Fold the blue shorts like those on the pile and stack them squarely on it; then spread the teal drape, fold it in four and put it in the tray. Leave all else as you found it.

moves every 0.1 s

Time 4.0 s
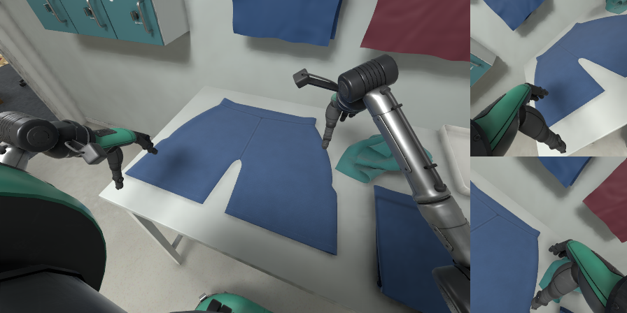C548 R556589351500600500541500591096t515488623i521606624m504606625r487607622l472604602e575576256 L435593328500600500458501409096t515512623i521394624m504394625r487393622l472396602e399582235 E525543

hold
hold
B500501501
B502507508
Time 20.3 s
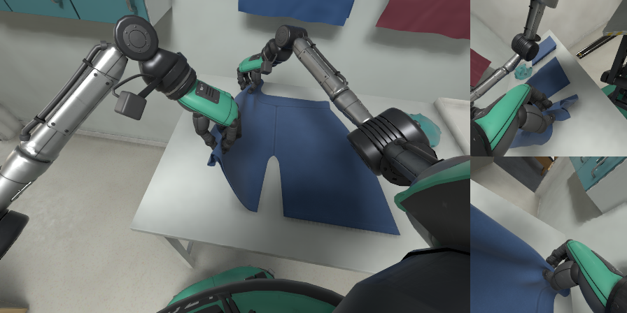C554 R514604397506599509412501548000t515541622i519557626m504556625r488551622l472552609e569566309 L494578315499600500400499503000t515460623i522444626m503445626r488450622l472449609e417566265 E480549

R505493500 L519483497i498518493
R504494500 L515487498r500503499
R502497499 L510492499i498518492
Lt503473487i497518492
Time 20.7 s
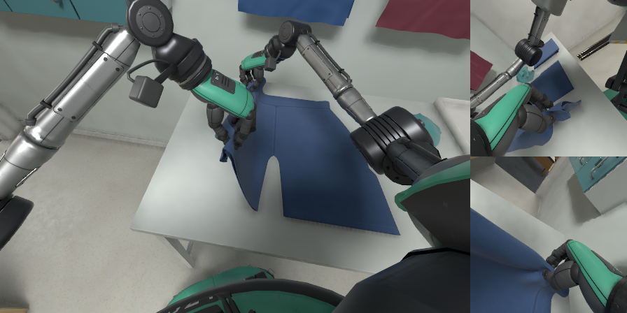C553 R515603397505599509412501547000t515541622i519557626m504556625r488551622l472552609e570566309 L499574314500600500400500503000t516460623i523445626m503445626r487451622l472450609e420562268 E480549

hold
Lm501510495
L500500499
hold
hold
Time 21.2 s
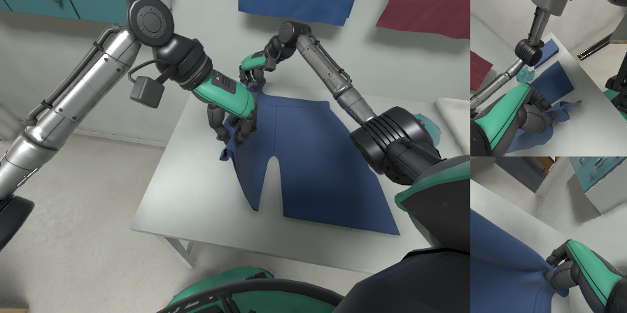C553 R515603397505599509412501547000t515541622i519557626m504556625r488551622l472552609e570566309 L500574314500600500400500503000t514460623i518445626m503446626r487451622l472450609e420563268 E480549

B498497500
B494490500
B489482500
B485474500
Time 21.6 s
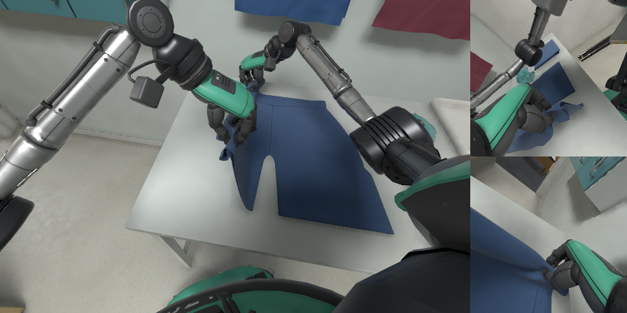C554 R515603397506599509412501547000t515541622i519557626m504556625r488551622l472552609e569566309 L500574314500600499400500503000t514460623i518445626m503446626r487451622l472450609e419563268 E480549

R504499499 B481467500
B477461500
B475458500
B474457500
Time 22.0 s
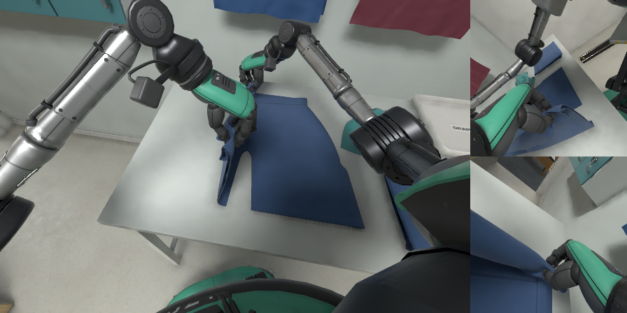C553 R515603397506599509412501547000t515541622i519557626m504556625r488551622l472552609e567566309 L500574314500600500400500503000t514460623i518445626m503446626r487451622l472450609e417563269 E480549

B474457500
B475458500
B477461500
B480466500
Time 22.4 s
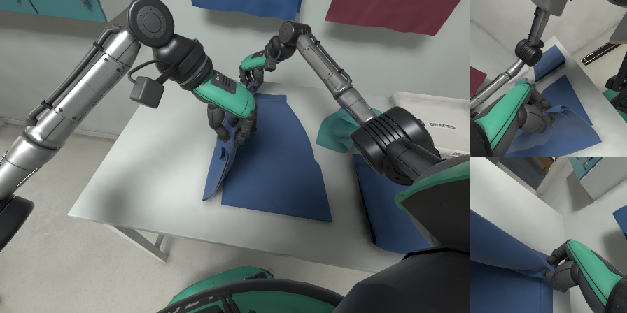C553 R515603397505599509412501547000t515541622i519557626m504556625r488551622l472552609e567566309 L499574314500600500400500503000t514460623i518445626m503446626r487451622l472450609e417563269 E480549

B483472500
B488479500
B493488500
hold
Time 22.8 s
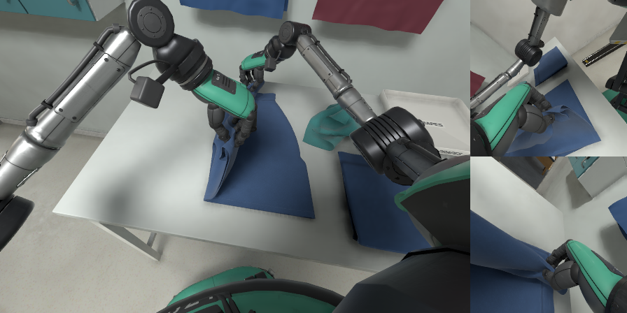C553 R514603397505599509412500547000t515541622i519557626m504556625r488551622l472552609e569566309 L499574314500600500400500503000t514460623i518445626m503446626r487451622l472450609e419563269 E480549

hold
hold
hold
hold
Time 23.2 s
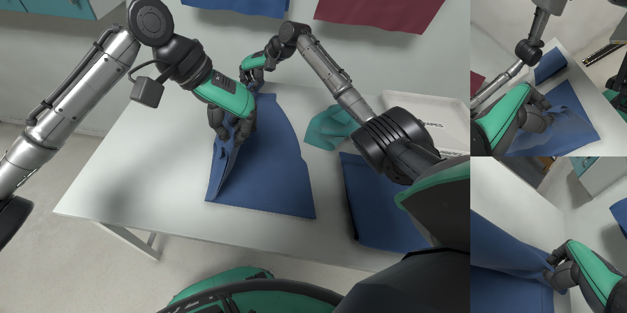C554 R515603397506599509412501547000t515541622i519557626m504556625r488551622l472552609e570566309 L500574314500600500400500503000t514460623i518445626m503446626r487451622l472450609e420563268 E480549

hold
hold
hold
hold
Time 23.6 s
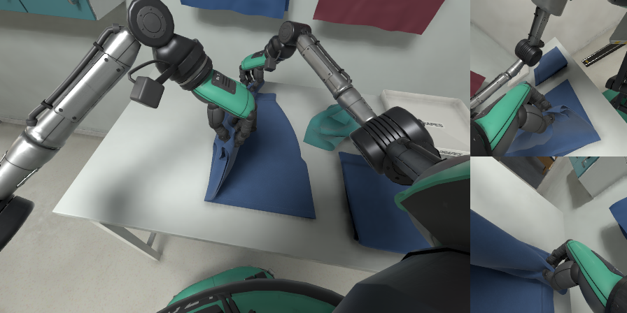C554 R515603397506599509412501547000t515541622i519557626m504556625r488551622l472552609e570566309 L500574314500600500400500503000t514460623i518445626m503446626r487451622l472450609e420563268 E480549

hold
hold
R501500500500500501500 L505502499500500501500
R501501500501499502500t503524489 L510505498500501502500
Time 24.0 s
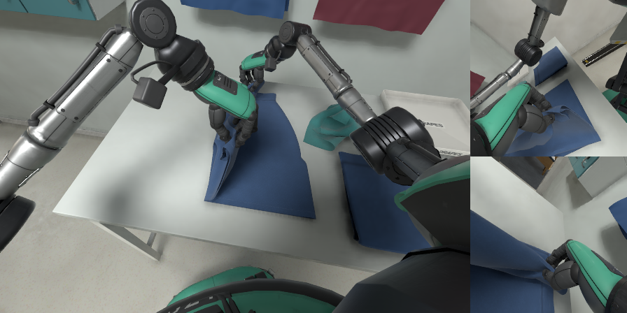C553 R515603397505599509412500547000t515541622i519557626m504556625r488551622l472552609e570566309 L501575314499600499400499503000t514460623i518445626m503446626r487451622l472450609e420563269 E480549

R503502499501499503500 L516509497501501503500
R504503499502498504500 L520512496501502504500
R505505499502498505500i500481492m501491496l500499500 L524515495501502505500
R505506499502498506500 L526517495501502505500
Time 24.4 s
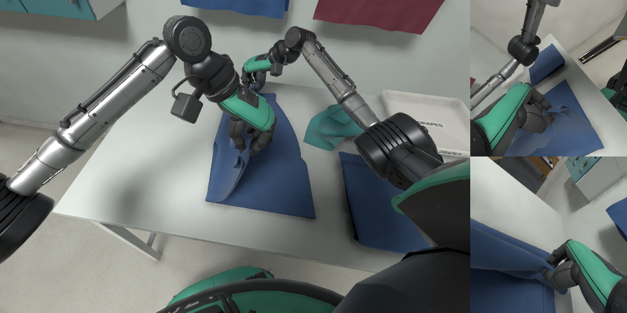C553 R516604397500599511411495545000t515542623i519558626m504556625r488551622l472552609e572568307 L507579313494600500400494506000t514460623i518445626m503446626r487452622l472450609e426562271 E480549

R505506500502498506500 L526520496501502505500
R505506500502497506500r500498500 L524521496501502505500r500501500
R505507499503497507500 L523522495501503505500e516498505
R505507499503497507500 L522523495501503505500e512490508
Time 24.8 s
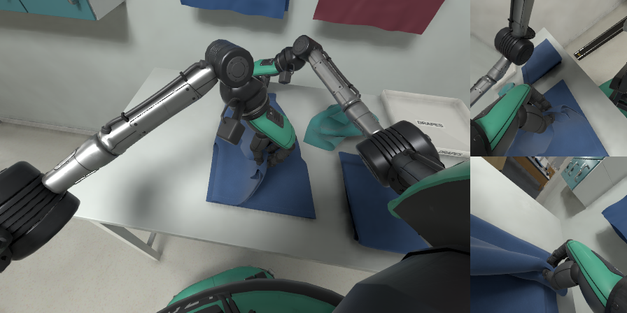C554 R518607397489598514410484541000t515542622i518558626m505556626r487551623l472551609e573570305 L518589311486599502401486509000t514460623i518445626m503446626r487452622l472450609e433562273 E480549

R505507499503497507500r500498499 L522524495501503505500e510483510
R505507499502497507500 L521525496501502505500e511481511
R505509499502497507500 L518527496501502505500e512481510
R505509499503497507500 L516528496501502506500e514483509
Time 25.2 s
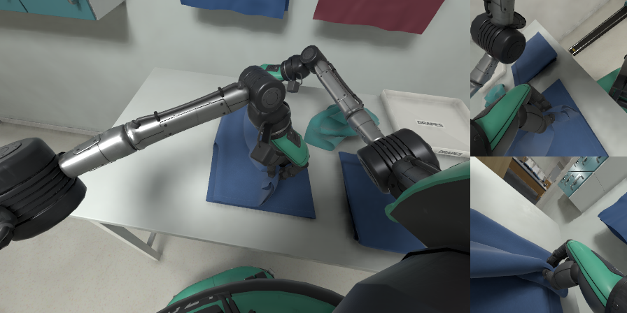C554 R519610397479596517410474536000t515542622i518558626m505556626r487550622l472551609e574572302 L525600310478598503403478512000t514460623i518445626m503446626r487452622l472450609e438555277 E480549

R505509499504497507500 L515528497501502506500e518490505
R505510499504498507500 L513528497501502506500
R504508499504498507500 L511527497501502505500
R503509499504498507500 L509525498501502505500
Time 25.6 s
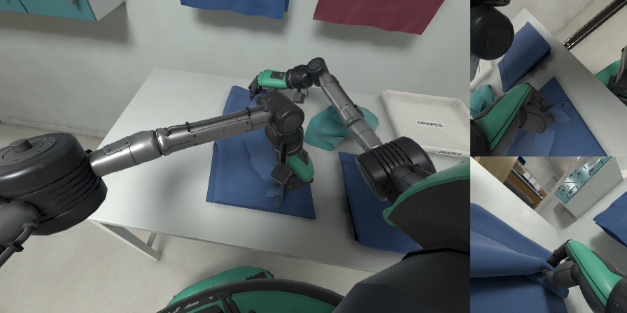C553 R521614397469593521412463531000t515542622i518558626m505556626r487550622l472551609e574575300 L530611309470595505406470515000t514460623i518445626m503446626r487452622l472450609e446554279 E480549

R502507499503498506500 L506520498501502504500e516509497
R502505500502499504500 L504514498500501503500
L502508499
R500501500
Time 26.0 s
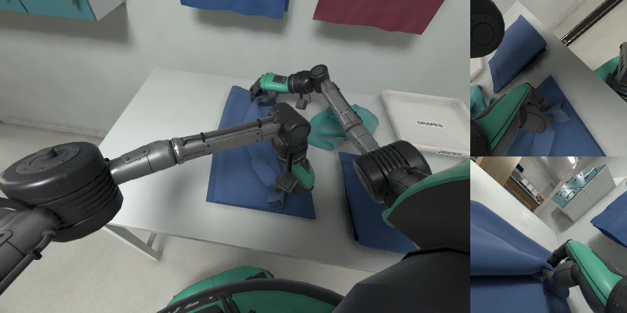C553 R521616397464590523414458529000t515542622i518558626m505556626r487550622l472551609e573576299 L531616309467594505407466516000t514460623i518445626m503446626r487452622l472450609e451556278 E480549

R499500500501500500500 L500500500501500500500
hold
hold
hold
R502499499499500497500t503518492i502485494m500494497r500502500l500503501 L501499500499500498500t504478491i502514494m502506497r500497500l499497500
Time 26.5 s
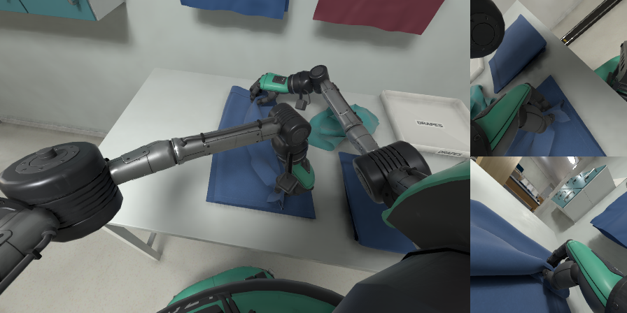C553 R521616397464590524414458529000t515542622i518558626m505556626r487550622l472551609e573577299 L531616309466594506407466516000t514460623i518445626m503446626r487452622l472450609e451556278 E480549

R503498499499500495500t501500498i502500498m499506499r500511501l498513501 L502499500499500495500t502497498i502498499m501494499r499486501l498489501
R504497499499500494500t500480502i503513500m499513499r500522500l499521501 L503498500499500494500t500518501i503483500m501483500r499476501l499477501
R504498499499500494500t499475503i501518500m500517500r500525500l500521500 L504498499499500494500t500524501i501477500m500479500r499475501l500478500
R504498499499500493500t499475502i501519500m500517500r500516499l501513499 L504497499499500493500t500525501i501480499m501483500r501485499
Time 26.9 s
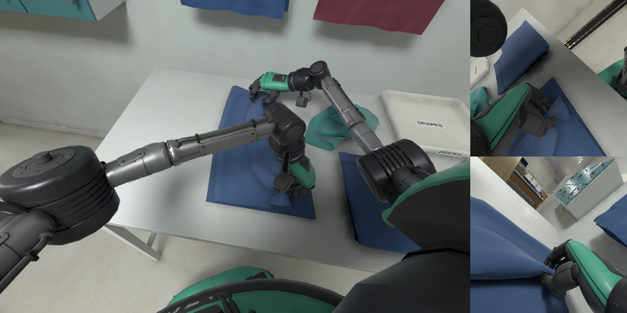C553 R523615396471593523411465529025t515528624i521568626m504567625r487570623l471570611e575576300 L533615309473596505405473516026t515472624i521431626m504431626r486431623l471430611e449558277 E480549

R503498498499500494500t500488500i500509499m500510500r500507499l502508499 L503498499499500493500t500512500i500491499r501492499l501492499
R502498499499500496500t500497500i500503500m500504500l501505499 Lt500503500i500499500m500498500r501497499l501494499
hold
Rt500501500
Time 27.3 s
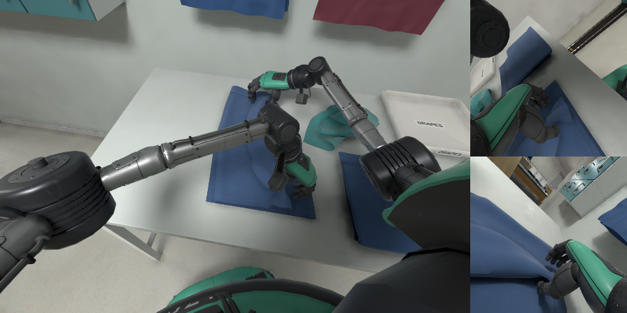C553 R524615396477595522409471530046t515516625i521577625m504577625r487577622l472578609e576575300 L534615308479598504404479516046t515484624i521423625m504423625r487423622l472421609e447560276 E480549

Rl500501500
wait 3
L501500500
L502500500
hold
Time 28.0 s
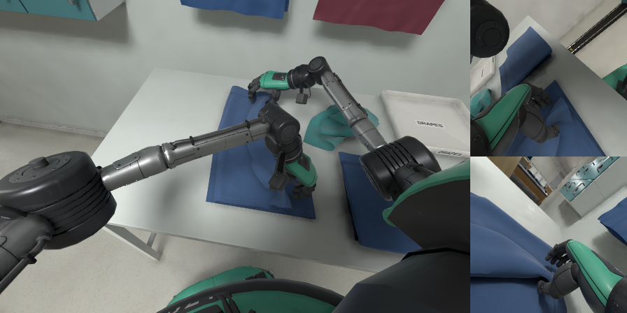C553 R524615396477595522409471530045t515517624i521577626m504577625r487577622l472579609e576575300 L534615309479598504404479516045t515483624i521423626m504423625r487423622l472421609e447560276 E480549

hold
hold
R498501500499499497500 L499500499499500498500
R497502500498499494500 L499502500499500495500
R495503501497498490500 L498504500499500492500
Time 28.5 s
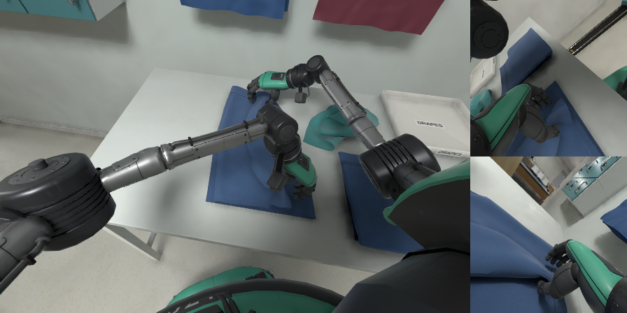C553 R523615396480596520408475529045t515517624i521577626m504577625r487577622l472579609e575574301 L534616308482598503403482517045t515483624i521423626m504423625r487423622l472421609e446561276 E480549

R495504501495497488500 L497505500498500490500
R495504501494496485500 L497504500498500488500
R496504501494497484500 L497505501498500487500e484510493
R497503500495497485500 L498504500498500488500e485506495
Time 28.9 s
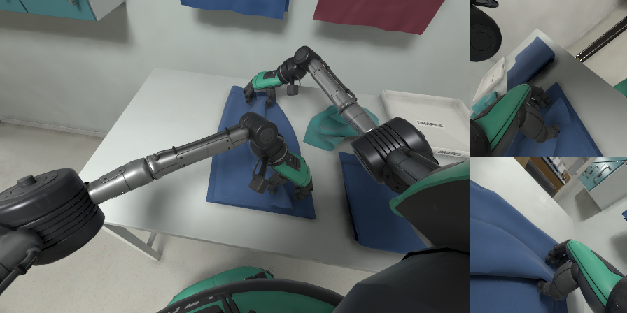C553 R523617396495599514404492527045t515517624i521577626m504577625r487577622l472579609e570569307 L534617308495600501402495517045t515483624i521423626m504423625r487423622l472420609e441566273 E480549

R499501500496497488500 L500502500498500490500e489504497
R506501498498498492500 L505501499498500494500
R511500497 L510500499
R519501495 L517500497
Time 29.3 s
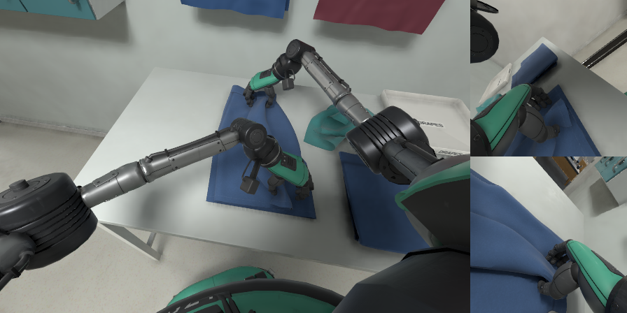C554 R525618395510599509403508524045t515517624i521578626m504577625r487577622l472579609e569566309 L536618308507600498402507517045t515483624i521423626m504423625r487423622l472420609e440567272 E480549

R522500495 L520500497
R523501494 L521500497
R522500494i500498499 L519500497
R521500495 L518500497
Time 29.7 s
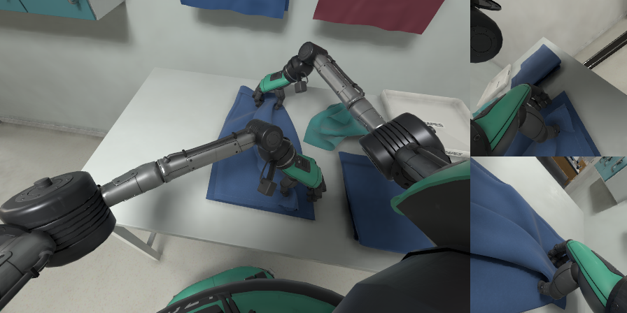C554 R533618393510599510403507524045t515517624i521578626m504577625r487577622l472579609e575567306 L544618307507600498402507517045t515484624i521423626m504423625r487423622l472420609e446566273 E480549

R519500496499500500500 L516499498
R518500496 L516499498
R519500496 L516499498
R519500496 L516499498
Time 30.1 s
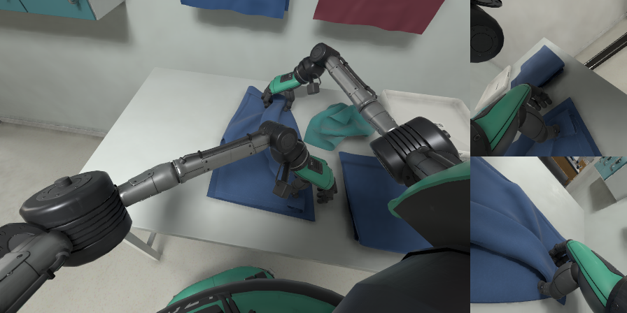C554 R541618392509599509403507524045t515517624i521577625m504577625r487577622l472579609e579567304 L550618306506600498402507517045t515484624i521423626m504423625r487423622l472420609e452566273 E480549

R518499496i501498501 L516499498
R517499496 L515500498
R516499497 L513499498
R512500497i500498500 L510499499
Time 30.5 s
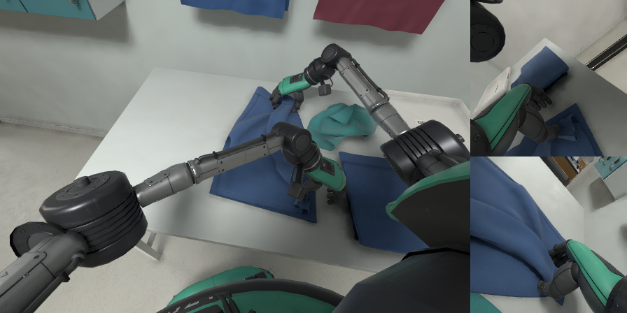C554 R548618391509599509403507524045t515517624i522577626m504577625r487577622l472579609e583567302 L556618306506600498402507517046t515484624i521423626m504423625r487423622l472420609e458565273 E480549

R508500498 L507500499
R505499499 L504500500
Ri499498499
R500500500
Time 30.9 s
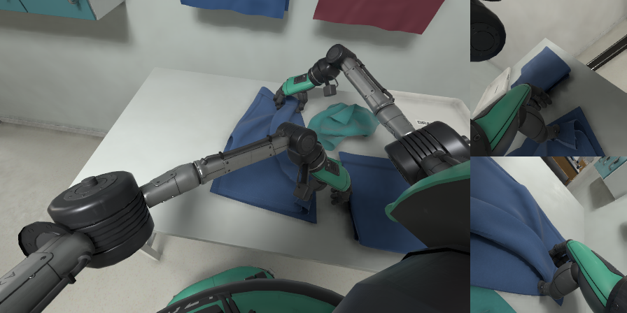C554 R550618390509599509403507524044t515517624i521576626m504577625r487577622l472579609e584567302 L558618306507600498402507517046t515484624i521423626m504423625r487423622l472420609e460565272 E480549

hold
hold
Ri500500501
Ri500501500
R501500500
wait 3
R500496500500500498500 L500496500
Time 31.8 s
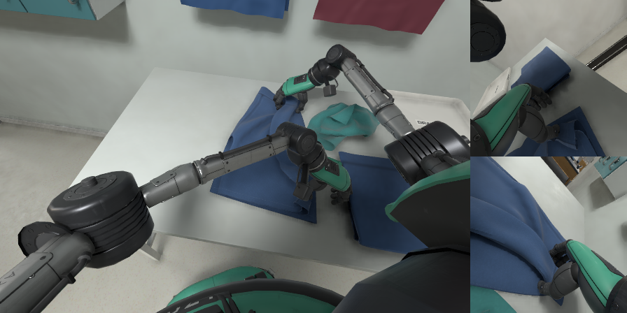C554 R550618390510599509403507524045t515517624i521577625m504577625r487577622l472579609e584567302 L558618306507600498402507517046t515484624i521423626m504423625r487423622l472420609e460565272 E480549

R500493500500500495500 L499492500e496495503
R500489500499500492500 L499487500e494492504
R500488499498500491500 L498484500
R502487498498500490500 L494482500
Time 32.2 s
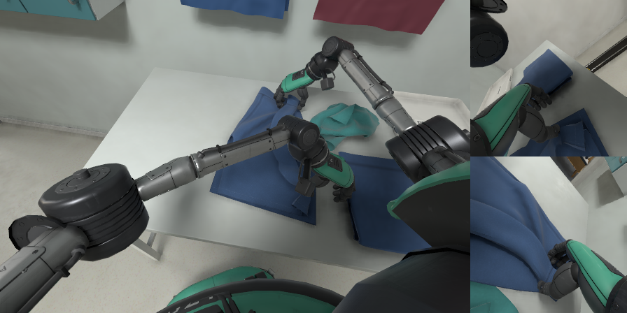C553 R551614390520598507404518524045t515517624i521577625m504577625r487577622l472579609e584565303 L558613306507600499402507517046t515484624i521423626m504423625r487423622l472420609e458563274 E480549

R504487498498500490500i500499501 L489482501
R506489498498500490500 L485483501
R507490498498500491500 L482485502e479491506
R508492498499500492500 L481487502501500500500e478487507
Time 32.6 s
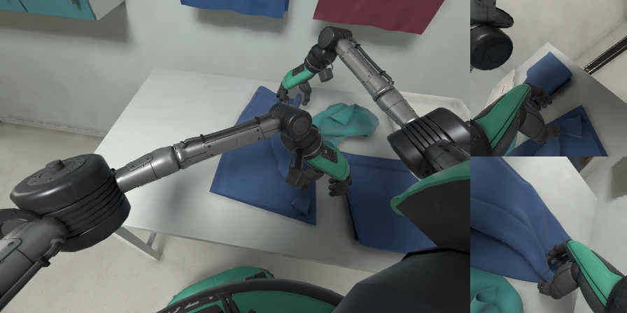C554 R554610389533594505408531523044t515517624i521576626m504577625r487577622l472579609e584562305 L551606306507600499402507517045t515484624i521423626m504423625r487423622l472420609e452560276 E480549

R508493498499500493500i500500499 L481489503e478489505
R508494498499500494500 L480490502e480494502
R508495498499500495500 L479491503499500500500e480497501
R509496498499500495500 L478492503
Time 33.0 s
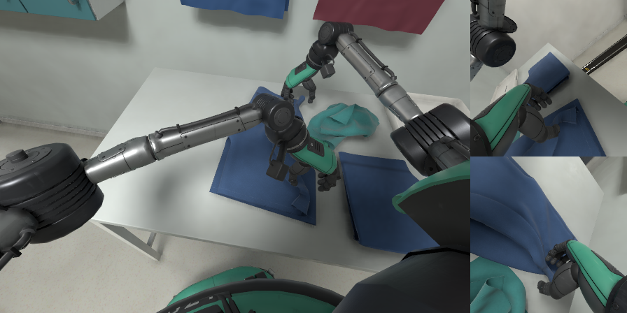C553 R557608388540592504410538523044t515517624i521576625m504577625r487577622l472579609e585561305 L544603307507600500402507517045t515484624i521423626m504423625r487423622l472420609e443557277 E480549

R509498498499500495500 L478494503
R509498498499500496500 L478495503e480493500
R509499497499500497500 L479495503e480488501
R509500497500500497500 L478495503e480489500
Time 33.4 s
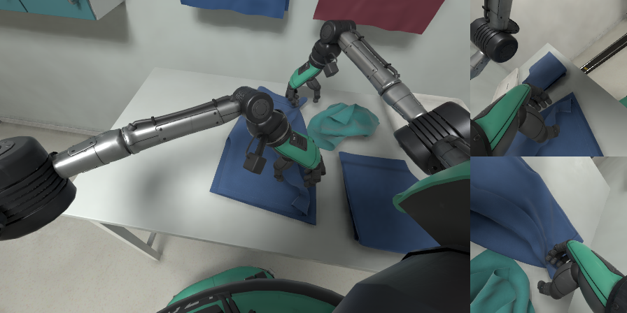C554 R561607388545589503413543522044t515517624i521576625m504577625r487577622l472579609e586560305 L536600308507600499402507517045t515484624i521423626m504423625r487423622l472420609e435555277 E480549

R509500497500500497500 L478496503
R508500497 L479497503
R507499498499500498500 L482498503
R506499499 L486498502
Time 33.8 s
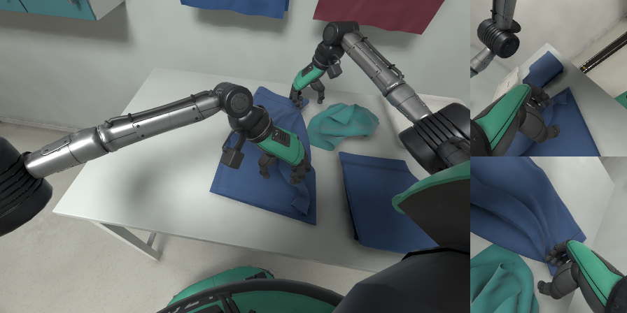C553 R564607387548588502414546522044t515517624i521576625m504577625r487577622l472579609e588559304 L527599310507600499402507517045t515484624i521423626m504423625r487423622l472420609e429554276 E480549

R504499499 L490499502
R503500499 L494499501
hold
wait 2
L500500499
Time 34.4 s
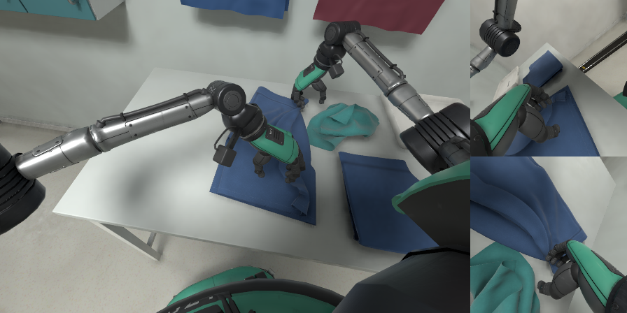C553 R565607386548588502414547522044t515517624i521576625m504577625r487577622l472579609e588559304 L525599310507600499402507517045t515484624i521423626m504423625r487423622l472420609e426554275 E480549

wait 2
R499499499 L499500500
R497496498500500501500 L493499501
R493492495499500502500 L484499502
R488489491499501503500 L473498504
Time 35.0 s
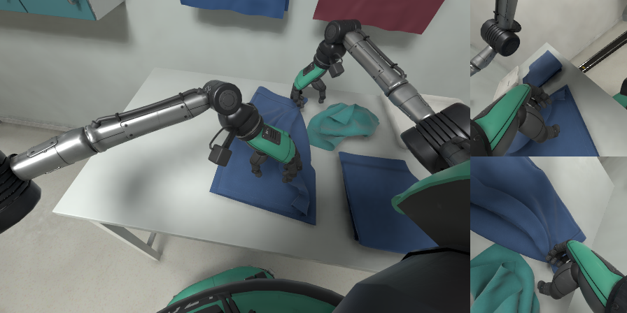C554 R565606386547588502414546522044t515517624i521576625m504577625r487577622l472579609e588559304 L523599310507600499402507517045t515484624i521423626m504423625r487423622l472420609e424554274 E480549

R483487488498501504500 L464498505
R479487485498501505500e507498496 L458497506e471496488
R476488481498502506500 L455498506e470495486
R474493478498502505500 L455499506500497501500
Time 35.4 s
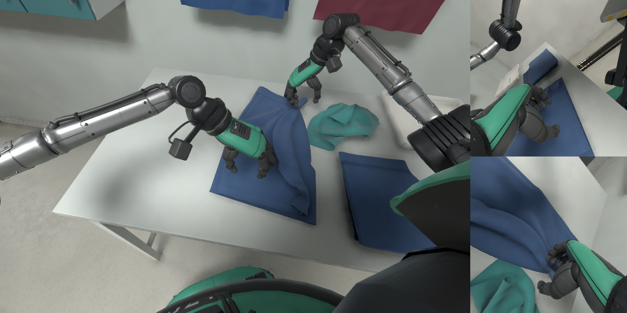C554 R557602381542591500412541522044t515517624i521576625m504577625r487577622l472579609e591559302 L509598312507600499402507517045t515484624i521423626m504423625r487423622l472420609e413553270 E480549

R470497475498501504500 L455500505500495501500
R465502471 L455500504500492502500
R460504468 L454500504499490502500
R460507466 L456500503499489502500
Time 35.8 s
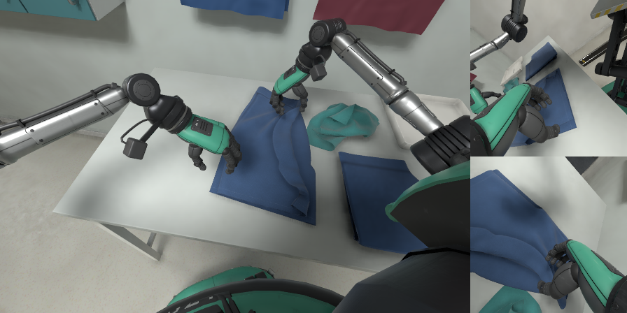C553 R542601368538592498410538522044t515517624i521576625m504577625r487577622l472579609e592562299 L488598314506600500400506507045t515484624i521423626m504423625r487423622l472420609e402552261 E480549

R463509465 L458500503499488502500e475493478
R473511466 L462500504500488502500e478492480
R482513469 L467500505500487502500e481492482
R492517473 L473500504500487503500
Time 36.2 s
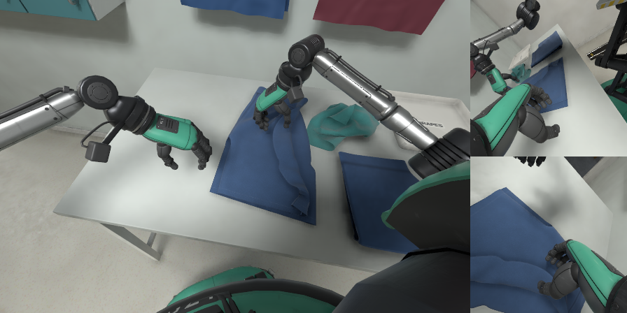C553 R531606355539592498410538522044t515517624i521576625m504577625r487577622l472579609e594565296 L473598315504600500401504490045t515484624i521423626m504423625r487423622l472420609e393550253 E480549

R498520478 L479500504500487503500
R503519484 L485500502500490502500
R503515488 L490500501500493502500
R502508494 L495499501500496501500
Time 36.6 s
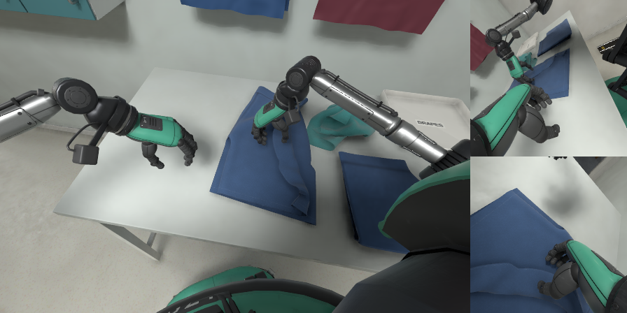C554 R531612348538592497410538522044t515517624i521576625m504577625r487577622l472579609e597567291 L466598316501600500403501476045t515484624i521423626m504423625r487423622l472420609e389548248 E480549

hold
R501500500 L500500500
hold
hold
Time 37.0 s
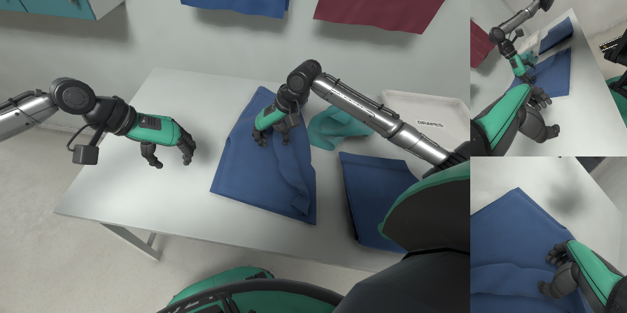C554 R531614347538592497410538522044t515517624i521576625m504577625r487577622l472579609e598566291 L465598316500600500404500474045t515484624i521423626m504423625r487423622l472420609e388548248 E480549

R502500499
R505501499
R508502499500500501500
R511502498
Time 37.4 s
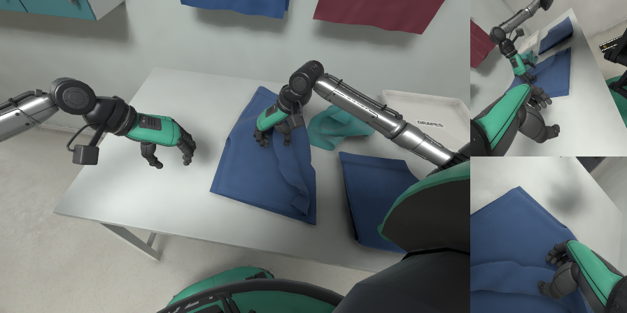C554 R533614347538593497410537522044t515517624i521576625m504577625r487577622l472579609e599566290 L465598316500600500404500474045t515484624i521423626m504423625r487423622l472420609e389548248 E480549

R514502497
R515500497
R516499497
R514498497
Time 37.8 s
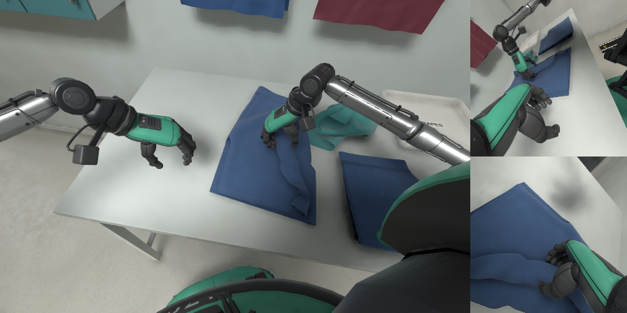C554 R538614346537593497410537522044t515517624i521576625m504577625r487577622l472579609e604562287 L465598316500600500403500474045t515484624i521423626m504423625r487423622l472420609e388548248 E480549

R512494497
R511490496
R511487495
R511488494
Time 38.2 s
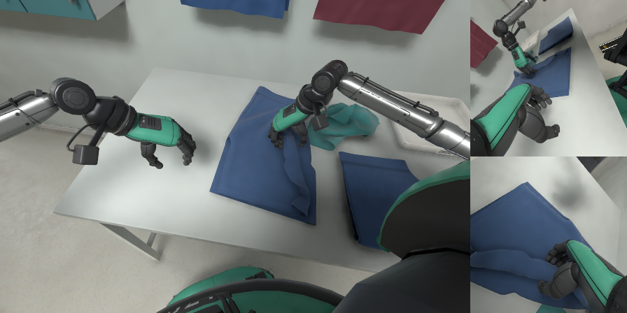C554 R543611344537593497410537523044t515517624i521576625m504577625r487577622l472579609e608558285 L465598316500600500403500474045t515484624i521423626m504423625r487423622l472420609e388548248 E480549

R511490494
R512493493
R512494493
R513495492
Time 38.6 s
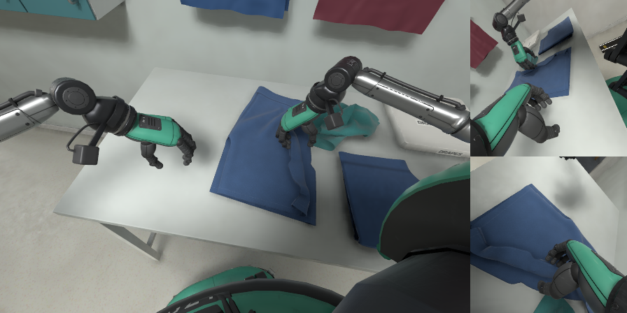C554 R548608342537593497410537523044t515517624i521576625m504577625r487577622l472579609e613551282 L465598316500600500403500474045t515484624i521423626m504423625r487423622l472420609e388548248 E480549

R514496491
R514497490
R513499490
R511500490
